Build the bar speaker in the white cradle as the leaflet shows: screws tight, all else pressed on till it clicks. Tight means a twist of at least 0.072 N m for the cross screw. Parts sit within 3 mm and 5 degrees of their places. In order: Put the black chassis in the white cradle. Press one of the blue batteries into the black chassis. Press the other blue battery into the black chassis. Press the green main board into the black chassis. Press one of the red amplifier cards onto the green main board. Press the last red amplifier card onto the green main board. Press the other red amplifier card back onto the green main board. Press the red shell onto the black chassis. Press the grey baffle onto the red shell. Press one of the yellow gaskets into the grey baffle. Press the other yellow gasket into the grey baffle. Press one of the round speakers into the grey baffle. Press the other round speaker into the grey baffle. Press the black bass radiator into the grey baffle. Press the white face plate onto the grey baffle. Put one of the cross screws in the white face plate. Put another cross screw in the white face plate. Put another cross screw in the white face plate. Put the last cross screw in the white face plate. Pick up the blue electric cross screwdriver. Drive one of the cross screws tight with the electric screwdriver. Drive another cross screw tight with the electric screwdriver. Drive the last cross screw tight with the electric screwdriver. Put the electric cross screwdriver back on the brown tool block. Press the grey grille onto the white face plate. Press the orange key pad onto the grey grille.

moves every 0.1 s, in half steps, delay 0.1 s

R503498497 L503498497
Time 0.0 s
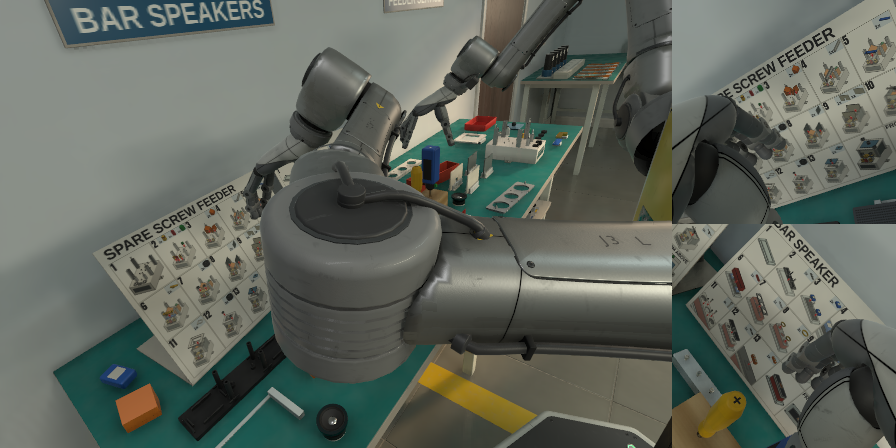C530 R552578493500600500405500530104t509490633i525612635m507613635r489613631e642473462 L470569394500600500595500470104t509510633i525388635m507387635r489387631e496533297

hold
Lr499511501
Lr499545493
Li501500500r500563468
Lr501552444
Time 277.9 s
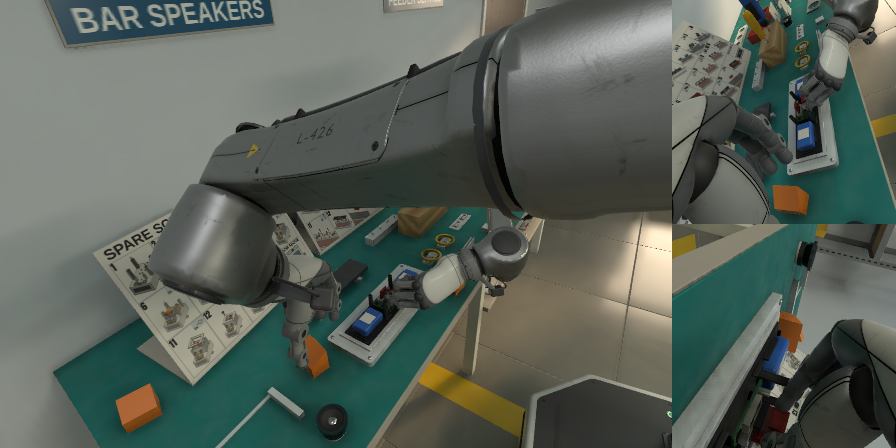C530 R515626399428541555439498421009t516533634i517569635m507547574r489544566e594570466 L481586336500600500470500405066t512490634i526408635m507408635r489456571e542504275

R503500500
hold
R502500501
R502500501
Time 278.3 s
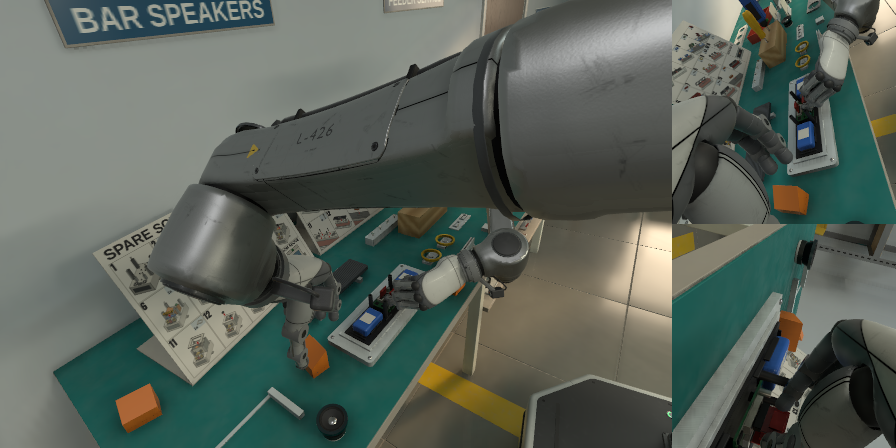C530 R515627399428541555438497421009t516533634i517569635m507547574r489544566e594570466 L481586336500600500470500405066t512490634i526408635m507408635r489456571e542504275

R503500500
R503500500
R503500500
R503500500
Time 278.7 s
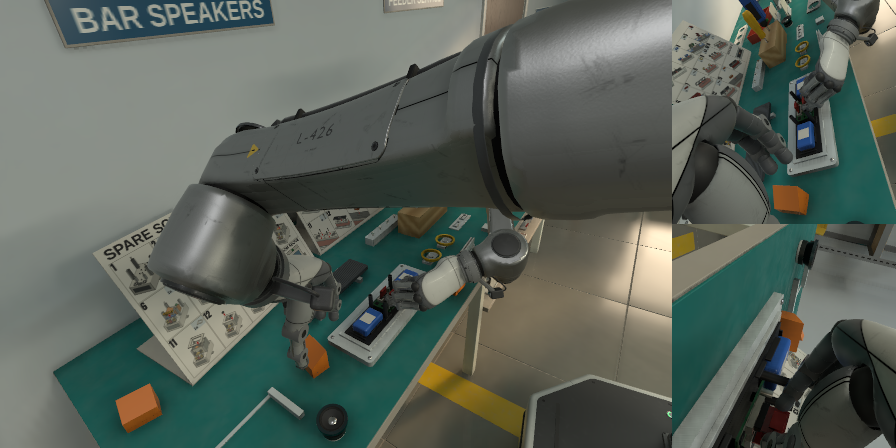C530 R515627399428541555438497421009t516533634i517569635m507547574r489544566e594570466 L481586336500600500470500405066t512490634i526408635m507408635r489456571e542504275

Rt502505499i500496499m500500499r500500499
hold
Rt502505499
Rt502505499
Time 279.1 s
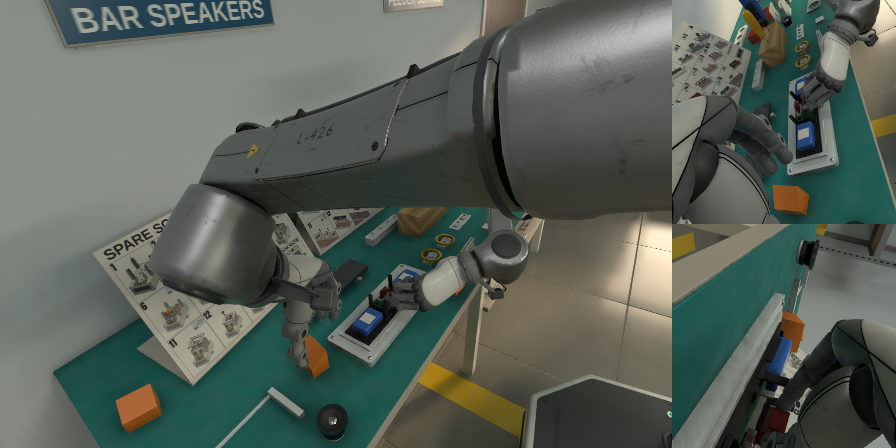C530 R515628399428541555438497421009t516533634i516569635m507547574r489544565e594571466 L481586336500600500470500405066t512490634i526408635m507408635r489456571e542504275

Rt502505499
hold
R503500500
hold
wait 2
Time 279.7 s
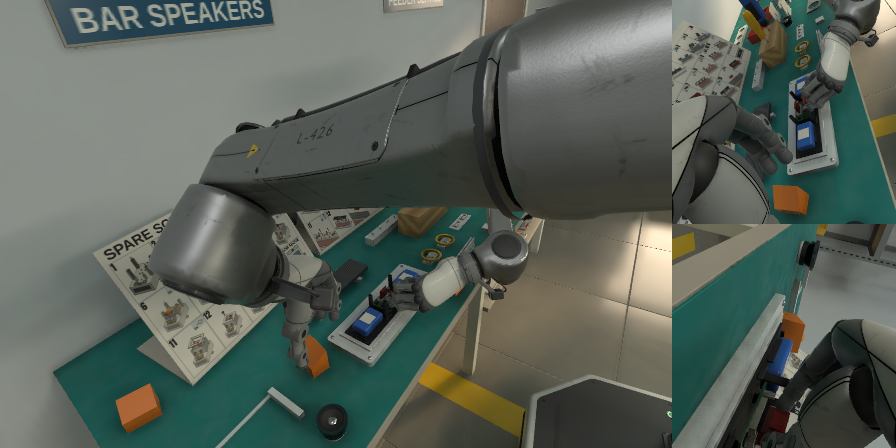C530 R515628399428541555438497421009t516533634i516569635m507547574r489544565e594571466 L481586336500600500470500405066t512490634i526408635m507408635r489456571e542504275

hold
Rt501502500i500498500
Rt500499500i500499500
Ri500501500
hold
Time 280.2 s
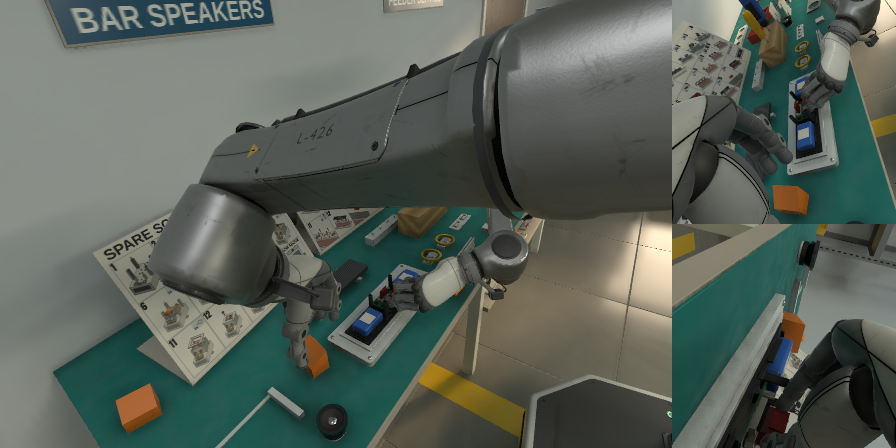C530 R515628399428541555438497421011t515531634i516570635m507547573r489544565e594571466 L481586336500600500470500405066t512490634i526408635m507408635r489456571e542504275

Rt500499500i500501500
Ri500501500
hold
Rt500499500m500500501r500500501
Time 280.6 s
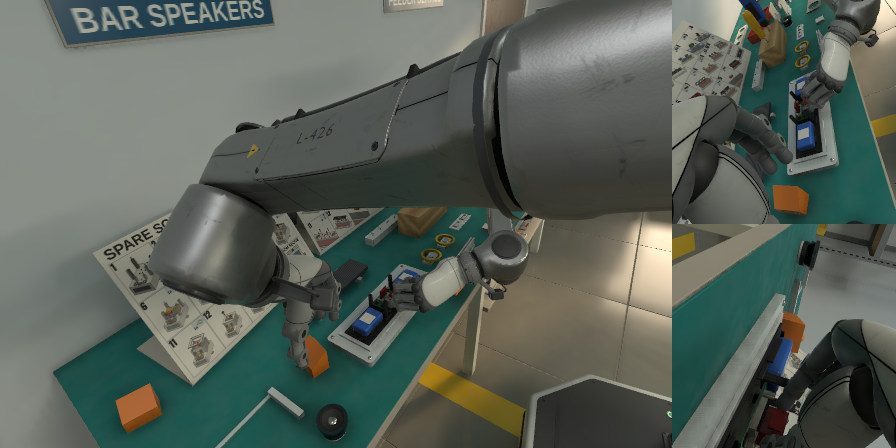C530 R515628399428541555438497421012t515531634i516571635m507547573r489544565e594571466 L481586336500600500470500405066t512490634i526408635m507408635r489456571e542504275

Rt500499500m500500502r500499504
Rt500499500m500500502r500499505
Rt500499500m500500502
R504498501m500500502r500500502
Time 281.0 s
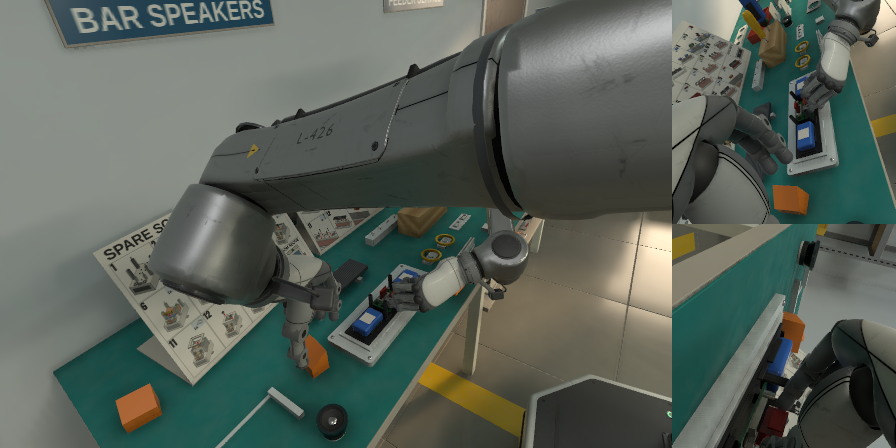C530 R515628399428541555438497421014t515530634i516572635m507547576r489543570e594571466 L481586336500600500470500405066t512490634i526408635m507408635r489456571e542504275

R506494500m500500502
R507490498m500500502r500500501
R508484497m500500502
R508480497m499500502
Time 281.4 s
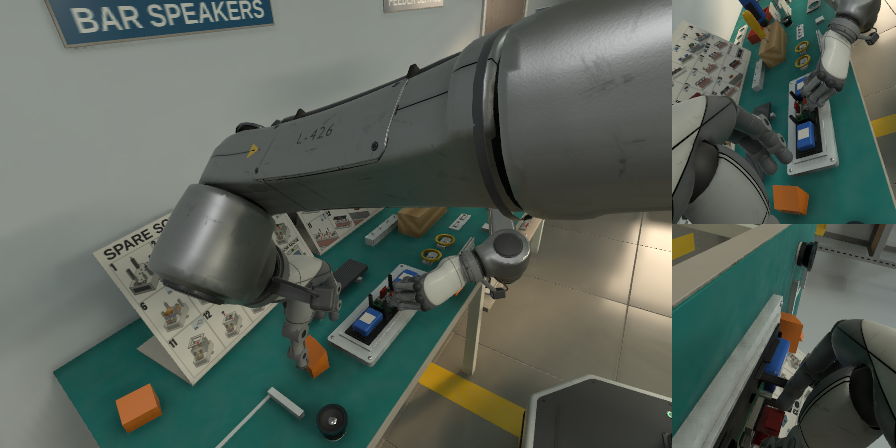C530 R516626398428541555438497421014t515529634i516572635m507547578r489543571e594570466 L481586336501600500470500405066t512490634i526408635m507408635r489456571e542504275

R505478497m499500502
R504476498
R503476500e492482501
R503476503
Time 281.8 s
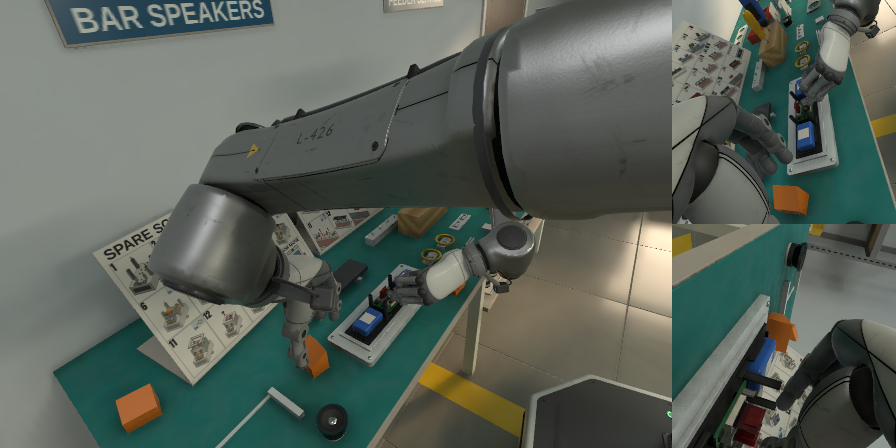C530 R516622397428541555438497421014t515529634i516572635m506546580r489543571e593568467 L481586336500600500470500405066t512490634i526408635m507408635r489456571e541504275

R504478501
R503482500
R503484500
hold
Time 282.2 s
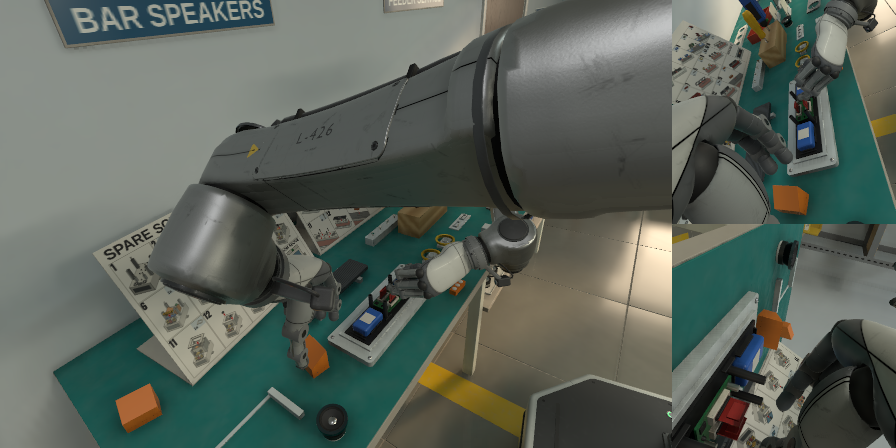C530 R516618398428541555438497421014t515529634i516572635m506546580r489543571e592565468 L481586336501600500470500405066t512490634i526408635m507408635r489456571e541504275

R503494500
hold
hold
hold
R502498501498502499500
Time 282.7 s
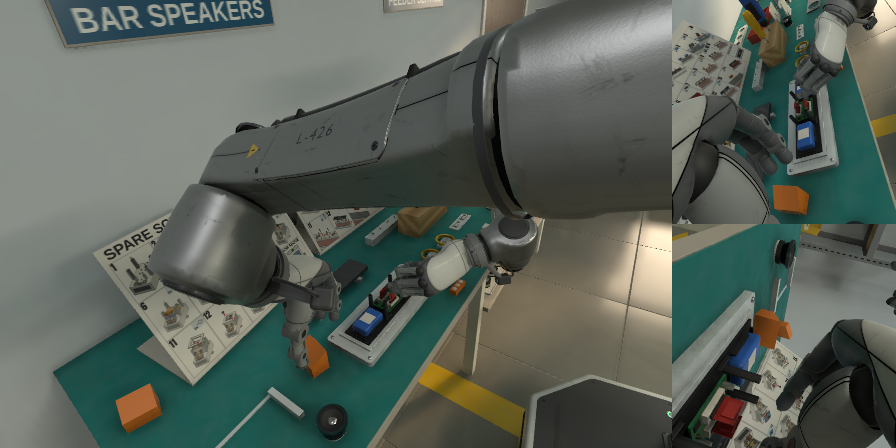C530 R516617397428541555438497421014t515529634i516572635m506546580r489543571e592565468 L481586336500600500470500405066t512490634i526408635m507408635r489456571e541504275

R502498501496506499500
R502498501494508500500
R502496501492510501500
R500494503490512499500
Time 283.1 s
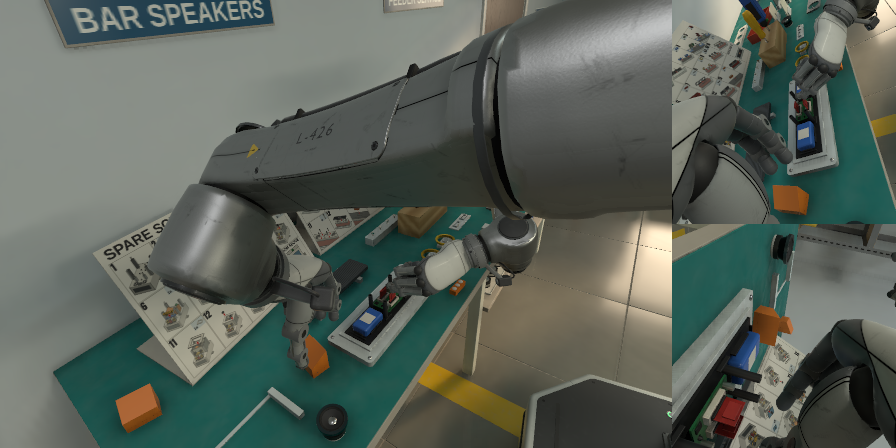C530 R516617398431544557434494425014t515529634i516572635m506546580r489543571e593567467 L481586336500600500470500405066t512490634i526408635m507408635r489456571e541504275

R499496502487514499500t500501500
R499496502484516500500i500499500
R499494502484518500500
R499496502484518500500t500504499i500496499e500512484
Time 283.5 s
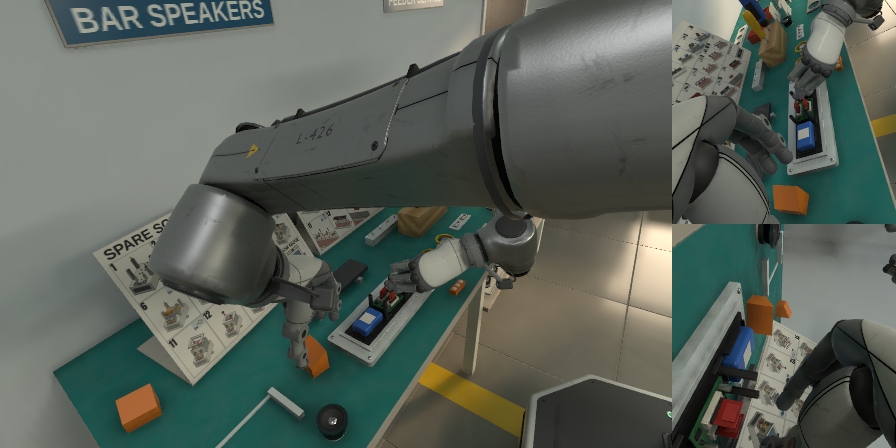C530 R516617398439551560425487435013t515530634i517572635m506546580r489543571e594571465 L481586336500600500470500405066t512490634i526408635m507408635r489456571e541504275

R499496502483518498500t500501500i499499500
R497494503483518498500t500503499i500497499
R499494502483518498500t500506499i501494499m500501498r500500498
R500496503484520500500t500499500i500499500m500501501r500500501
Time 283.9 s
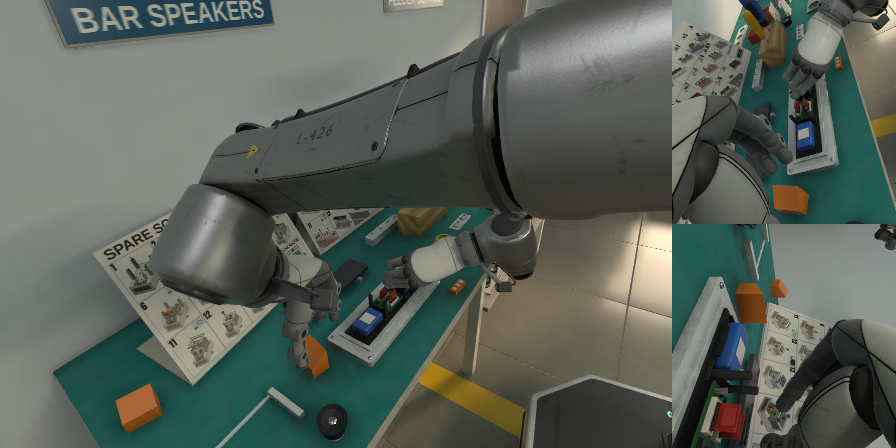C530 R515617399448560560417481448007t516534633i517568635m506547579r489543571e595574462 L481586336500600500470500405066t512490634i526408635m507408635r489456571e541504275

R499496502484518500500t500502500i500497500m501500500r500500499
R497494503483518501500t499497501i499502501m500500502r500500501
R499496504483518498500
R500496503483520498500
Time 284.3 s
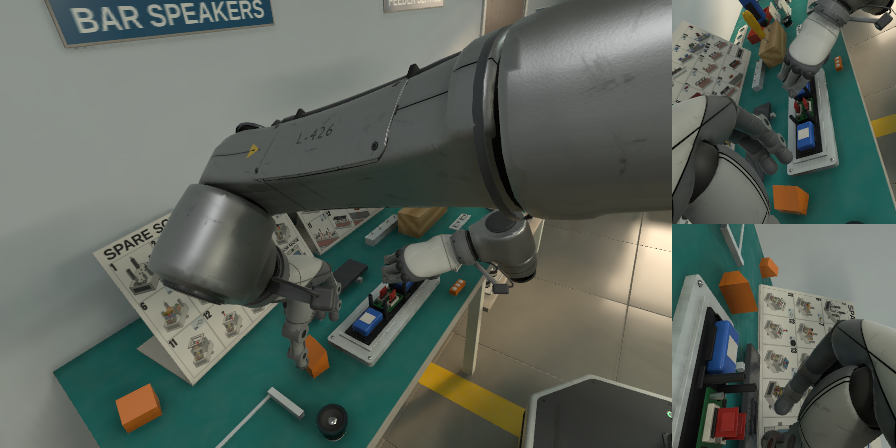C530 R515617399457569559410476462008t516533634i517568635m507547580r489543571e596578459 L481586335500600500470500405066t512490634i526408635m507408635r489456571e541504275

R499494502484520500500t500500501
R497494503484518500500t500501500
R497494503484518500500i500499500e499506486
R499494504482518500500e498506485
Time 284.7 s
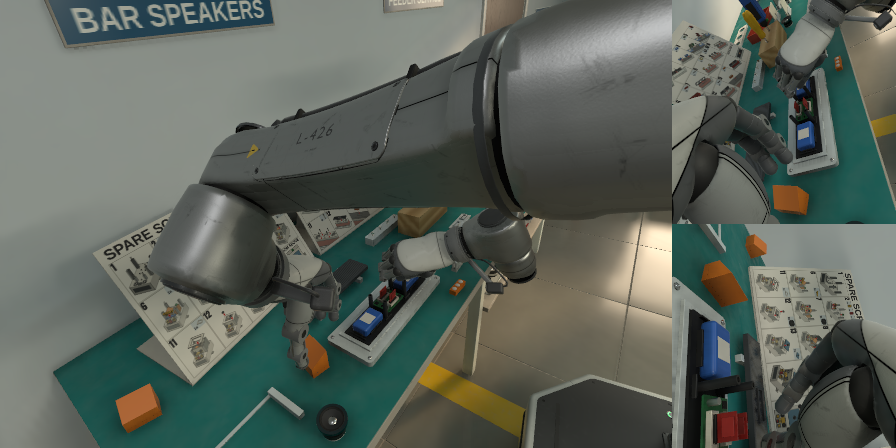C530 R514616399466576555406474479008t516533634i516568636m507547580r489543571e597580455 L481586335500600500470500405066t512490634i526408635m507408635r489456571e541504275

R499496504482518500500e502508483
R499496504483520498500
R499496504484520500500i500499500
R499494504484518500500t500501500e492494488
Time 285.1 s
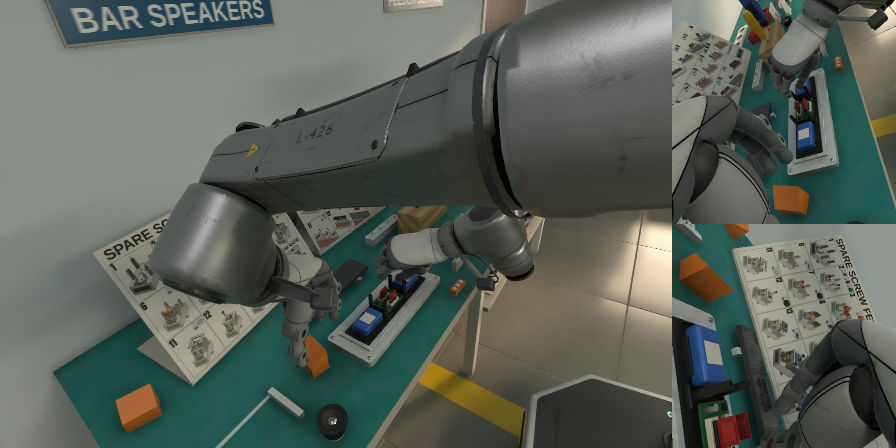C530 R514616400475584549404473496008t516534634i517568636m507547580r489543571e597583452 L481586336500600500470500405066t512490634i526408635m507408635r489456571e541504275

R498494506484518500500i500499500e484480497
R499496504483518498500e483476498
R499496504483518498500t500501500i500499500e486480495
R499494504483518498500e490488494
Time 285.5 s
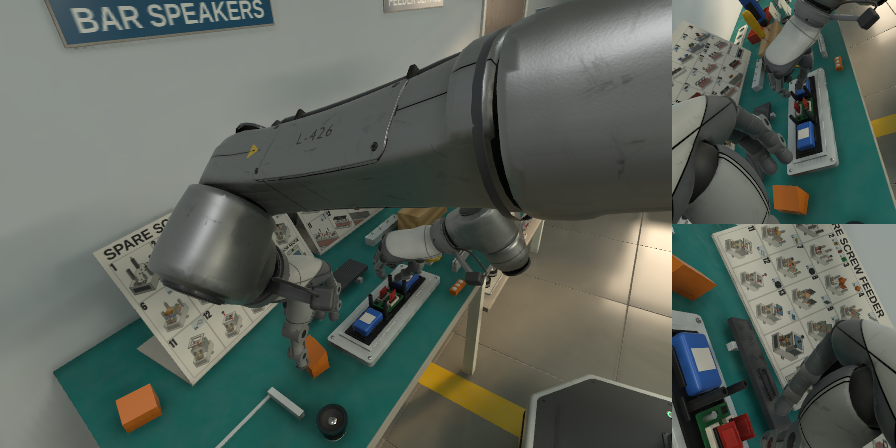C530 R513616400482590541404475513006t516535634i517567636m507547581r489543571e595578452 L481586336500600500470500405066t512490634i526408635m507408635r489456571e541504275

R499494504483520498500t500501500i500499500e490488494
R500496506483520498500e490482496
R499496504484518500500t500501500i500499500e489480498
R499496504484518500500e493488496
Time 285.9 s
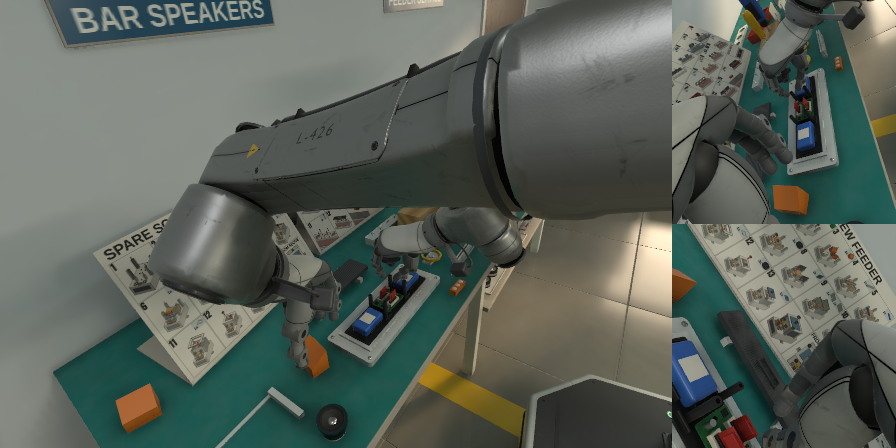C530 R512616401489595530407479531004t516536634i517565636m507547581r489543571e593575452 L481586336500600500470500405066t512490634i526408635m507408635r489456571e541504275

R500498506483518498500t500501500i500499500e493490496
R502496504483518498500e492484501
R500496506483518498500t500501500i500499500e489482501
R499496504483518498500e494490498
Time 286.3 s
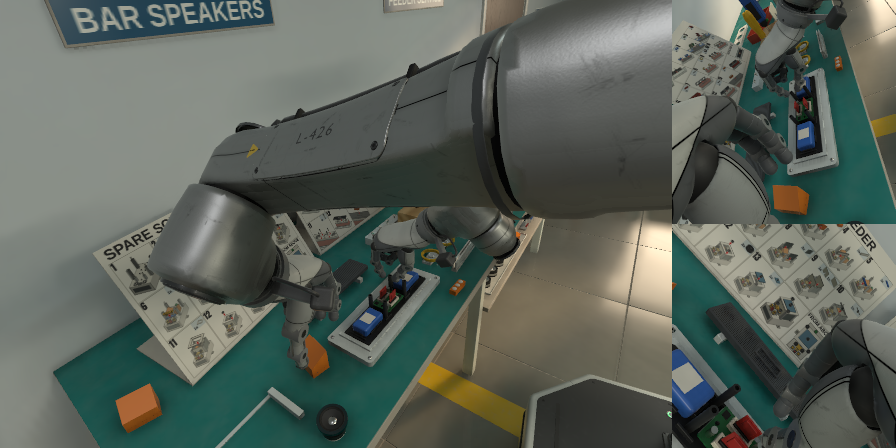C530 R512616401493598520412485544003t516537634i517565636m507547581r489543571e591573452 L481586336500600500470500405066t512490634i526408635m507408635r489456571e541504275

R499498504483518498500t500501500i500499500e500502494
R502498504483518498500e501508493
R502498504483518498500i500499500e498500496
R500498506487518499500e497496497
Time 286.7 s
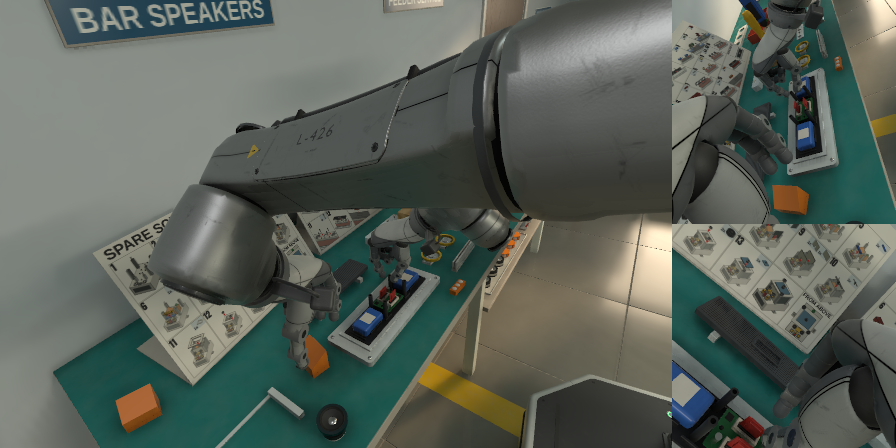C530 R512616401497600507419493558002t516537634i517564636m507547581r489543571e591573452 L481586335501600500470500405066t512490634i526408635m507408635r489456571e542504275

R499502507490514499500
R502516504493508499500
R502526501
R502524501e503502497
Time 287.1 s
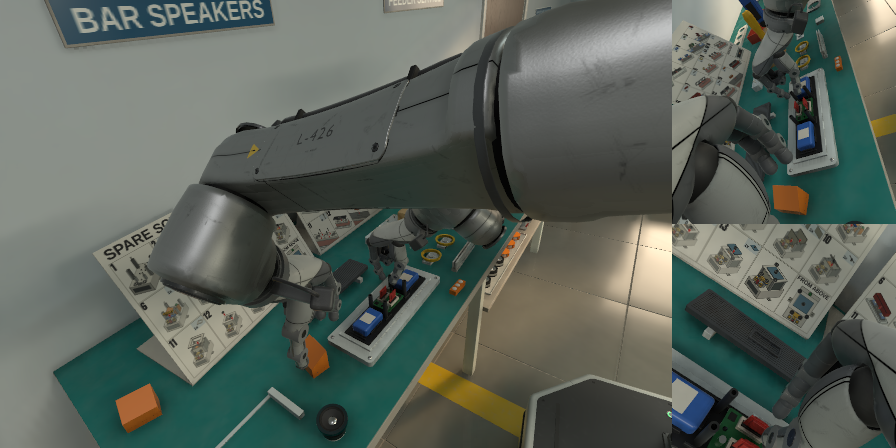C530 R511620402498600502423497563002t516537634i517563636m506547581r489543571e592575452 L481586336500600500470500405066t512490634i526408635m507408635r489456571e542504275

R503518500e497494500
R503508500e497494500
hold
hold
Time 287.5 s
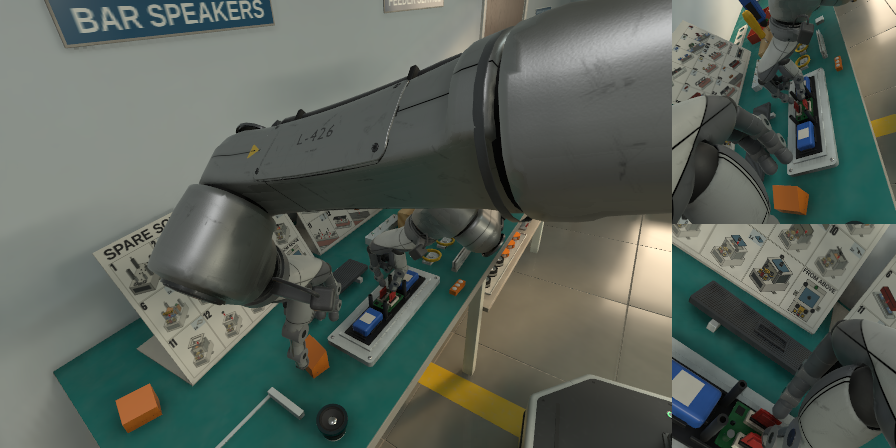C530 R511622402498600502423497563002t516537634i517563636m506547581r489543571e592574452 L481586336500600500470500405066t512490634i526408635m507408635r489456571e542504275

hold
R503500500
R503504500
R503506500
R503504500
R503504500
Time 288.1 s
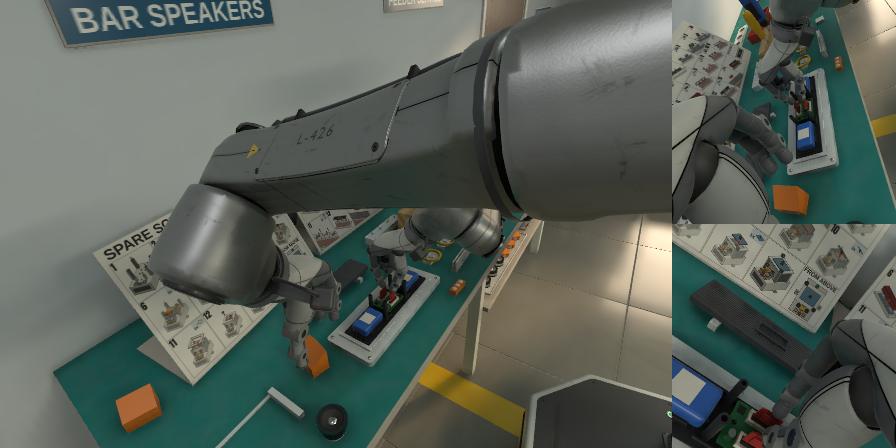C530 R511623402498600503423497563001t516538634i517563636m506547581r489543571e592575452 L481586335500600500470500405066t512490634i526408635m507408635r489456571e542504275

R503506500
R502506501
R503508500
R503510500e498496499
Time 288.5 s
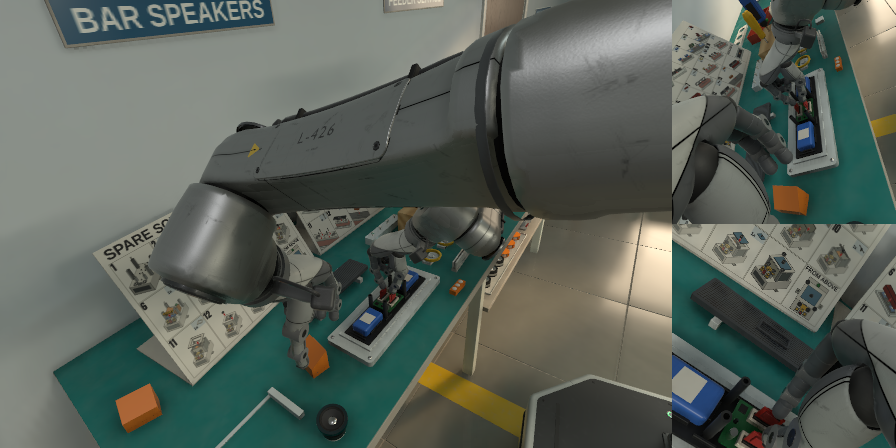C530 R511624402498600502423497563001t516538634i517563636m506547581r489543571e592575451 L481586336500600500470500405066t512490634i526408635m507408635r489456571e541504275

R502512501e496490502
hold
R502512501500500500500
Rt500500501
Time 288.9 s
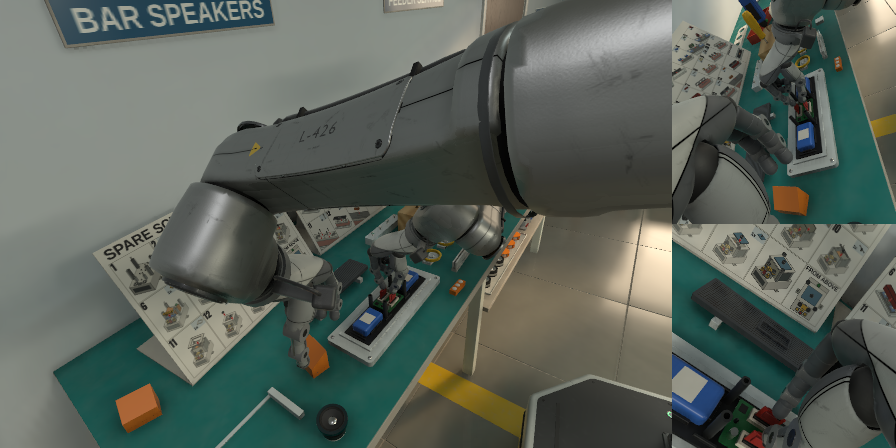C530 R511624402497600502423497563001t517538634i517563636m506547581r489543571e592573452 L481586336500600500470500405066t512490634i526408635m507408635r489456571e541504275

hold
hold
hold
Rt500499500
Ri500501500
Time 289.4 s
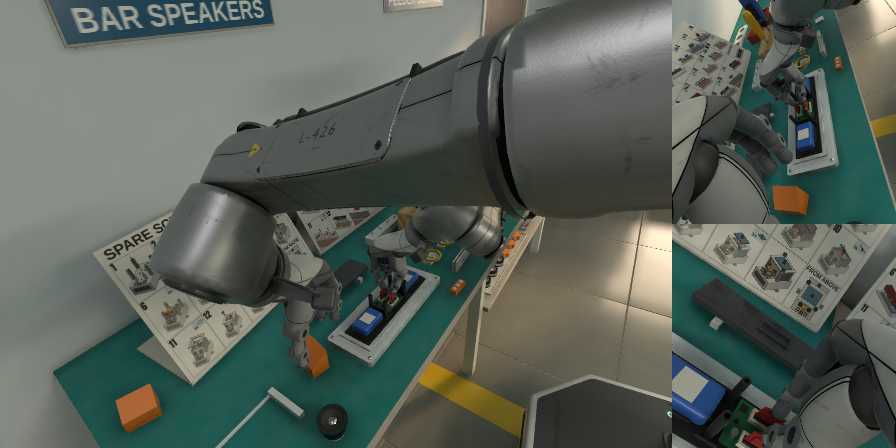C530 R511624402498600502422497563001t516538635i517563636m506547581r489543571e592573452 L481586335500600500470500405066t512490634i526408635m507408635r489456571e541504275

R502514501
R503516503
R504518501
R502520501
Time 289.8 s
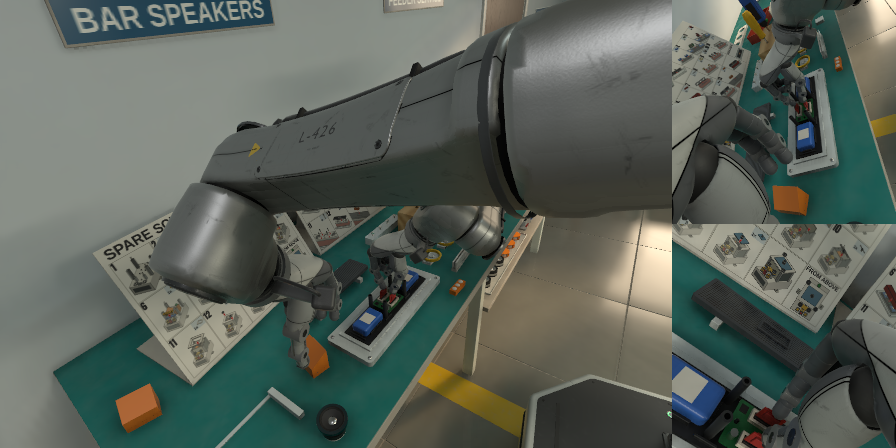C530 R511624402497600502423496563001t516538634i517563635m506547581r489543571e592574452 L481586335500600500470500405066t512490634i526408635m507408635r489456571e541504275

Ri500501500
hold
hold
R502514501
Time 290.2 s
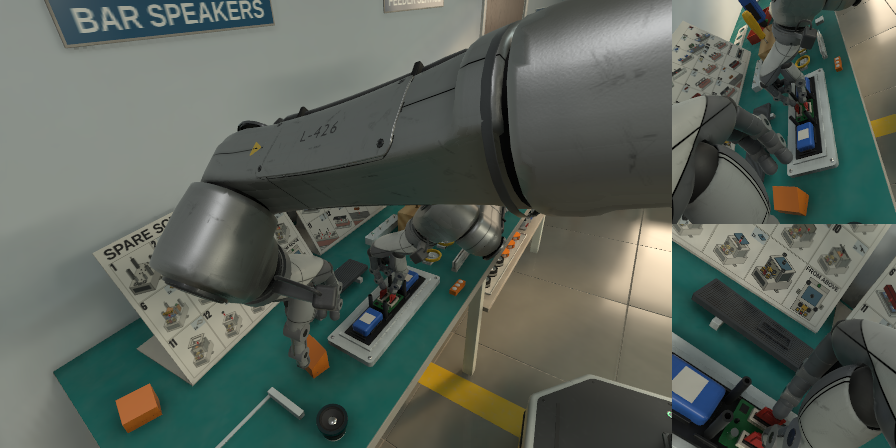C530 R511624402497600502423496563001t516538634i517563635m506547581r489543571e592574452 L482586335500600500470500405066t512490634i526408635m507408635r489456571e541504275

R502508501
R503504503
R503500503
R503494503t500501500i499502501
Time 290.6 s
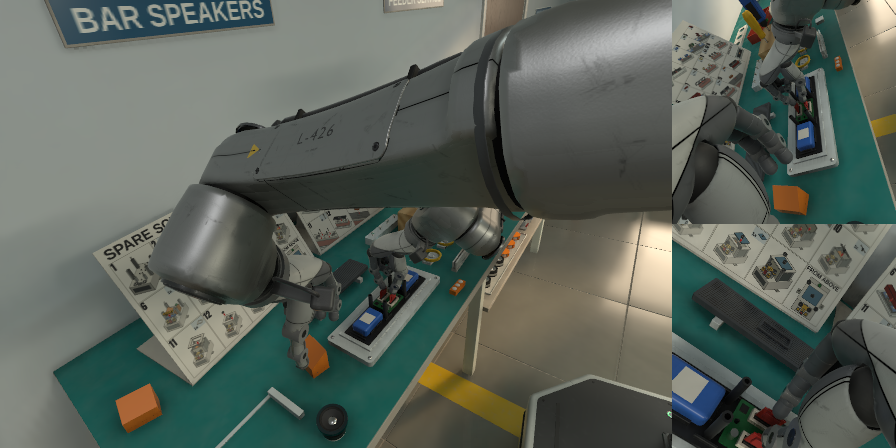C530 R511624402498600502422497563001t516537634i517563635m506547581r489543571e592574452 L481586336501600500470500405066t512490634i526408635m507408635r489456571e541504275

R503490503
R502486501i500500501
R503486500i500499500
R503490500
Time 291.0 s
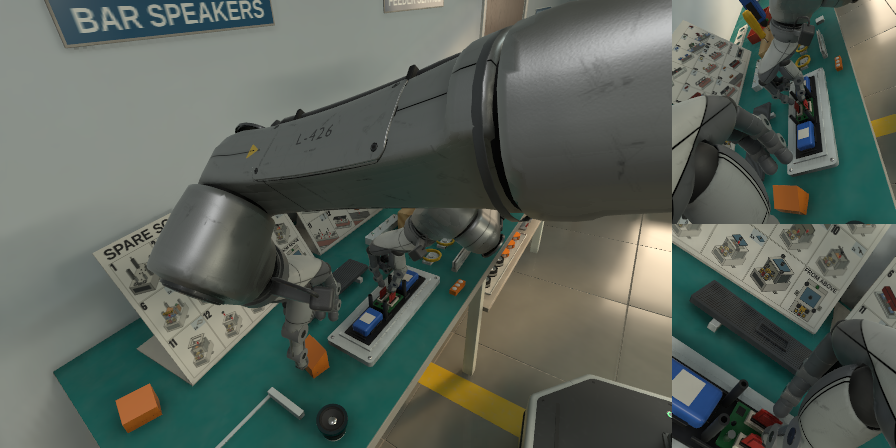C530 R511622402498600502423497563001t516538634i517564636m506547581r489543571e591573452 L481586335500600500470500405066t512490634i526408635m507408635r489456571e542504275

hold
hold
hold
R504486501t500498500i500501500
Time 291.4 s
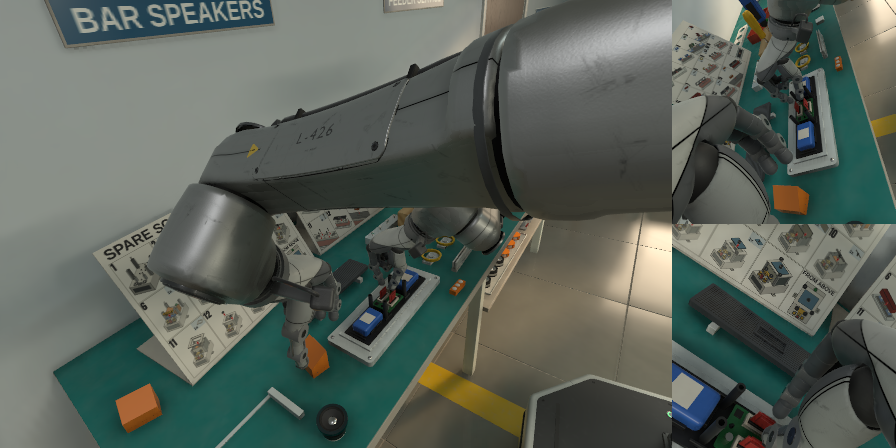C530 R511622402498600502423497563001t516538634i517563636m506547581r489543571e591573453 L481586336500600500470500405066t512490634i526408635m507408635r489456571e542504275

R504474501t500499500
R503472500497494500500t500497500i500502500
R503480500496486499500t500499500i500501500
R504488501493480499500t500498500i500502500e502488528
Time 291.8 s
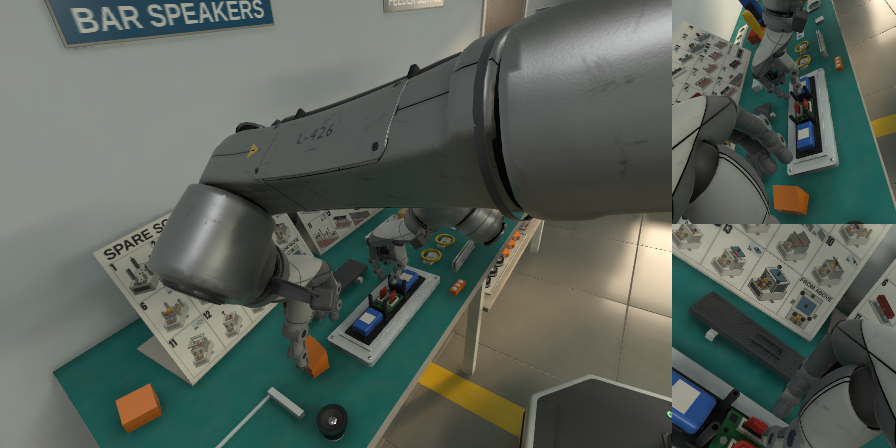C530 R511617402498600501420498559004t516536634i517565636m506547581r489543571e591571455 L481586335501600500470500405066t512490634i526408635m507408635r489456571e542504275

R504494501492476501500
R504496501490474499500i500502500
R503498503490472499500
R503498503489472501500t500499500i499502500
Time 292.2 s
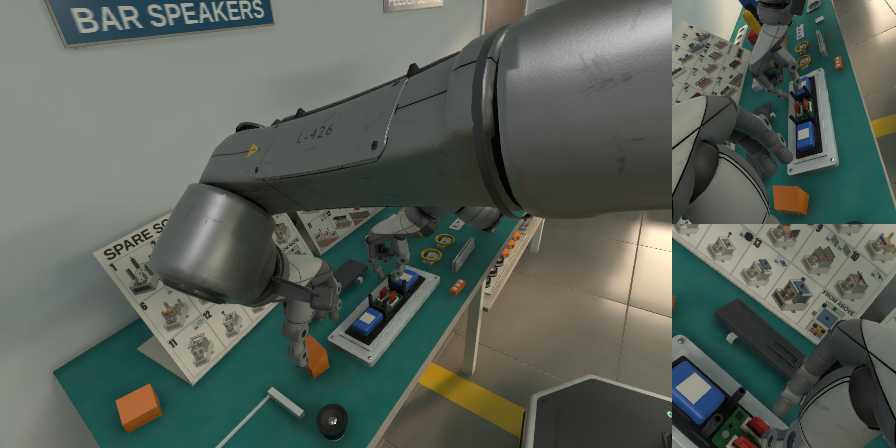C530 R512616402499600494410502543006t516535634i517566636m506547581r489543571e593570463 L481586336500600500470500405066t512490634i526408635m507408635r489456571e542504275

R503498503490474499500i499501500
R503498503490474499500t500499500i500501500
R503500503490472499500t500499500i500501500
R504500501487472499500t500499500i500502500
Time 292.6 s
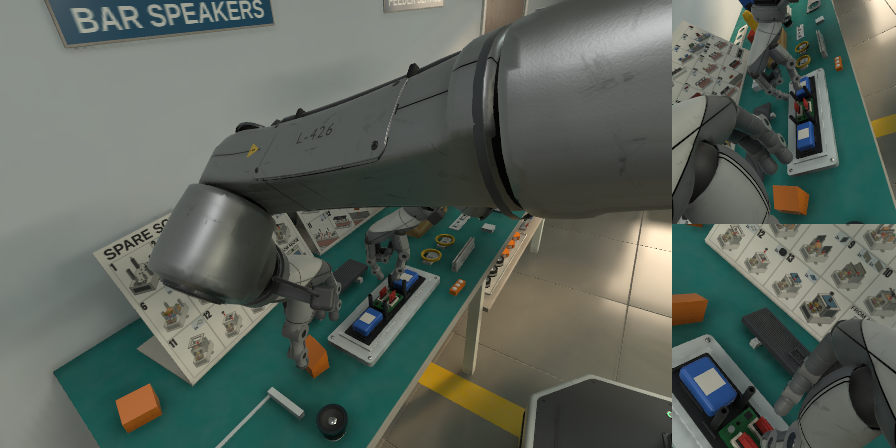C530 R512616402502599487403505523007t516534634i517567636m507547581r489543571e596570470 L481586336500600500470500405066t512490634i526408635m507408635r489456571e542504275

R502498501487474499500e507490528
R502498501490474499500t500499500e504488522
R503498503490472499500
R503498500490472499500t500499500
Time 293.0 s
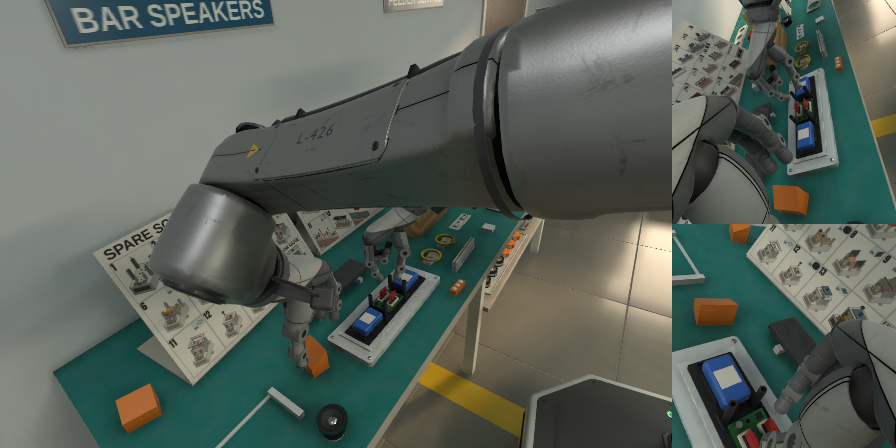C530 R512617401506598480400507502009t516533634i517568636m507547581r489543571e597568475 L481586336500600500470500405066t512490634i526408635m507408635r489456571e542504275

R503498503490474499500i500501500
R503498503490474499500t500499500
R502498501487474499500
R502500501489472498500t500499500i499502500
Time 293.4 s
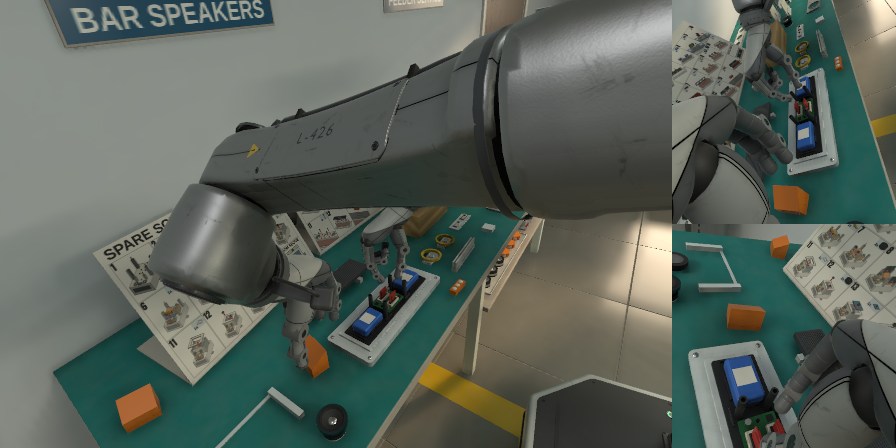C530 R512617401511596475402507482010t515532634i517568636m507547581r489543571e598566479 L481586336500600500470500405066t512490634i526408635m507408635r489456571e542504275

R504500501490472499500
R503498500490474499500t500499500
R502498501490474499500
R502498501490474499500t500499500i500501500
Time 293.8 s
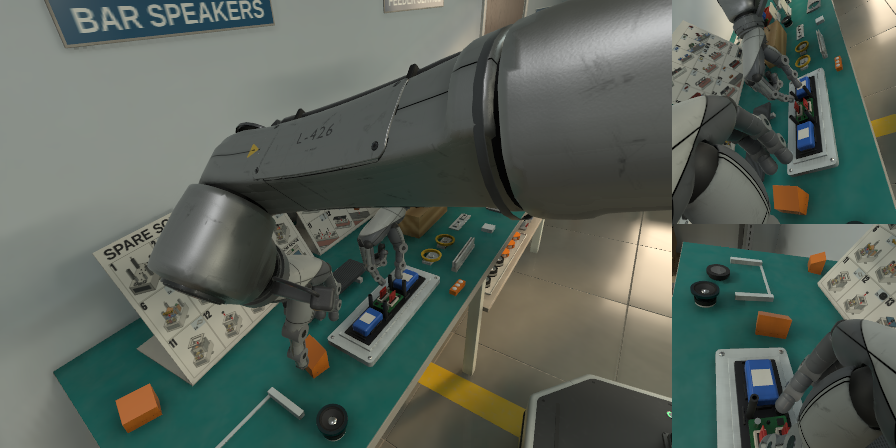C530 R512617401518594471408506462011t515531634i516570635m507547581r489543571e597563480 L481586336500600500470500405066t512490634i526408635m507408635r489456571e542504275

R502498501490474499500
R502498501490472499500t500499500i500502500
R502498501490472499500
R503498500490474499500t500499500
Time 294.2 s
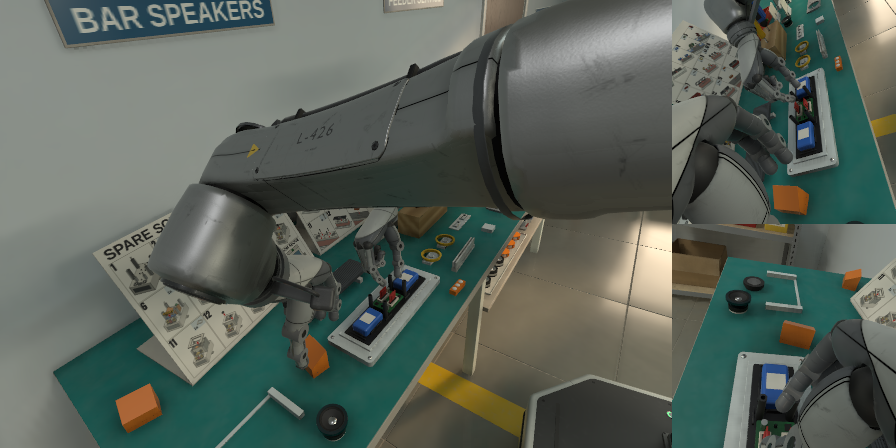C530 R512617401525592469418503443013t515530634i517571635m507547581r489543571e595561478 L481586336500600500470500405066t512490634i526408635m507408635r489456571e542504275

R503500500490474499500
R503500500490472499500t500499500i500501500
R501500498491474498500
R501508498493480499500
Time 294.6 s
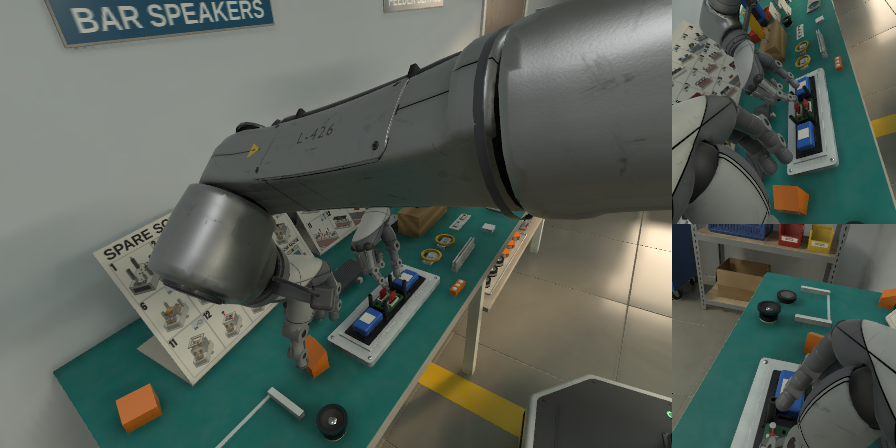C530 R513617400532589467431499428014t515529634i517572635m507547581r489543571e592562471 L481586336500600500470500405066t512490634i526408635m507408635r489456571e542504275

R504520498497486500500
R506526500499492502500
R504524501e494504479
R503514503500500500500e493500486
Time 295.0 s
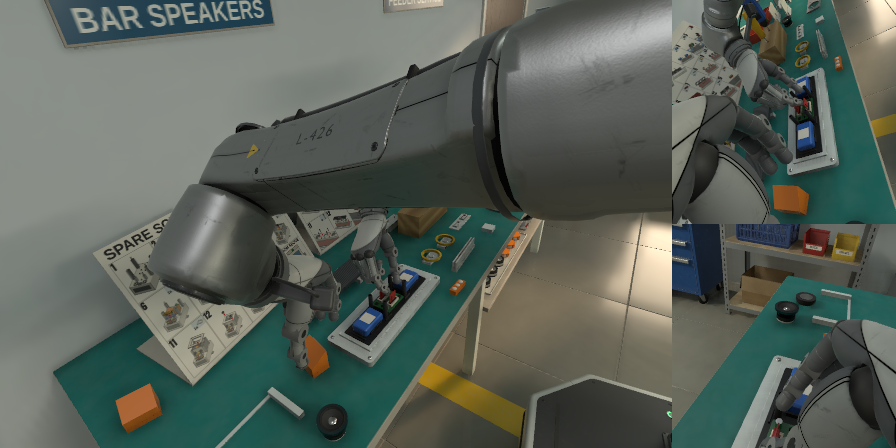C530 R513623400534588468436497423014t515529634i517572635m507547581r489543571e591564467 L481586335500600500470500405066t512490634i526408635m507408635r489456571e542504275

Re495498490
hold
R504498501
hold
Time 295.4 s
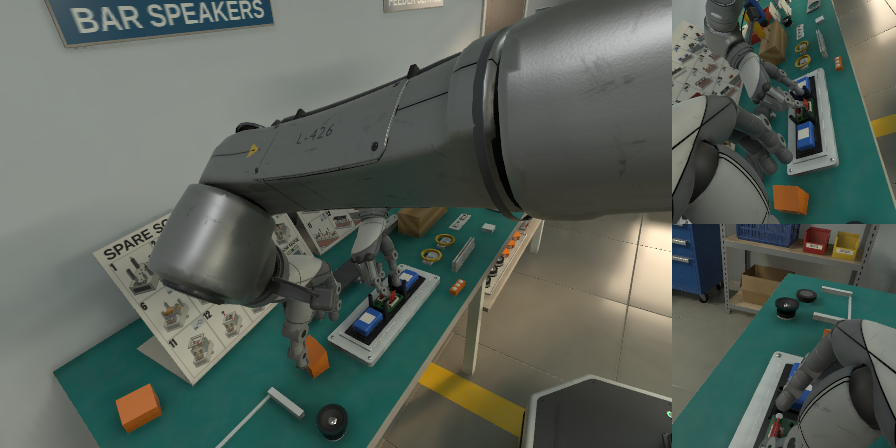C530 R513623400534588468436497423014t515529634i517572635m507547581r489543571e591564467 L481586335500600500470500405066t512490634i526408635m507408635r489456571e542504275

hold
R503498500500502500500
R503500500500504500500
R503500500500504500500
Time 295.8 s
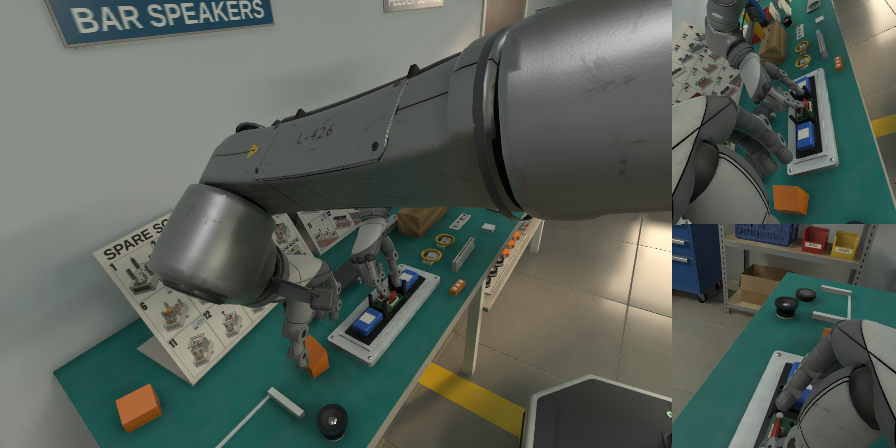C530 R513624400534588467435497424014t515529634i517572635m507547581r489543571e591564467 L481586335500600500470500405066t512490634i526408635m507408635r489456571e542504275

R504500498500504500500
R504502498
R503504500
R503506500
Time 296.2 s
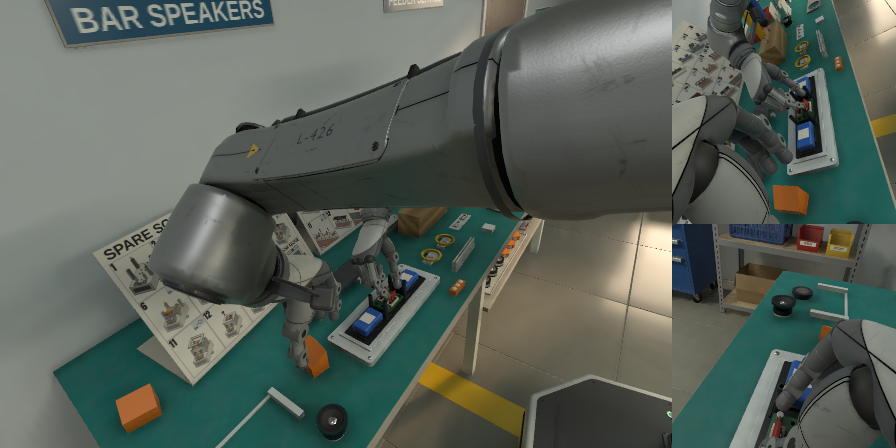C530 R513625400534588467433497425014t515529634i517572635m507547581r489543571e592565467 L481586336500600500470500405066t512490634i526408635m507408635r489456571e542504275

R504506501
R504506501
R504506501
R504504501
